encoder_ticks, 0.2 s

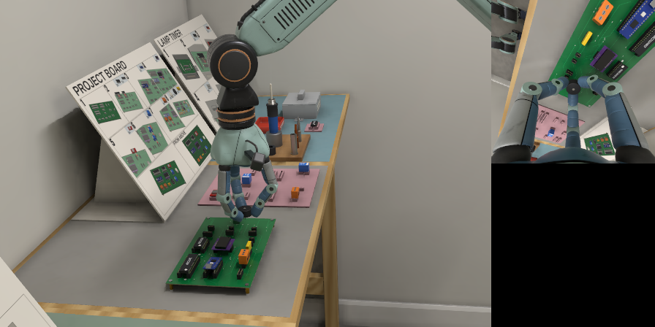R joints -12 29 88 -3 53 19, 518 109 912, 0 0 -100, 99 -10 0, 18, tips 0 -17 146, 15 8 147, -15 8 146. Torso joints 230. Camera 397 1049 1354, 11 -93 -36, -99 -9 -8
1915,2383,3047,2017,2656,2265,18,0,-17,146,15,8,147,-15,8,146,230

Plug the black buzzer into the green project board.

1885,2388,3053,2015,2649,2297,3,0,-9,143,5,2,142,-5,3,141,230
